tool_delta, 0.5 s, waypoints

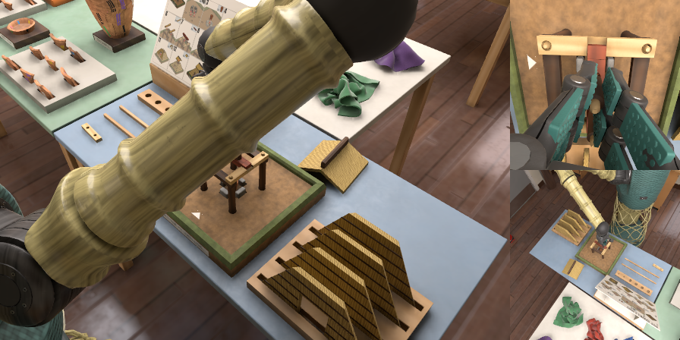R -73 696 797, -1 100 0, 86 1 51, 9. Base. Camera 877, 0 72 70, 100 0 0

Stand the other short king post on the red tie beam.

R500500513500500500491 B500500500
